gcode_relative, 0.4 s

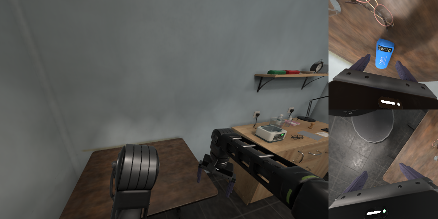R 461 38 236, 0 0 -100, 0 100 0, 110. L 388 552 78, 27 49 -83, -95 27 -15, 88. Camera 52 49 740, 80 48 -35, 52 -86 0

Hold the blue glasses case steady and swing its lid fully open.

T1 G91 G1 X-9.3 Y58.0 Z-8.5 A4.9 B-2.6 C8.4 S88.0
T2 G91 G1 X1.1 Y5.3 Z4.3 A-3.8 B-2.8 C-1.2 S110.0
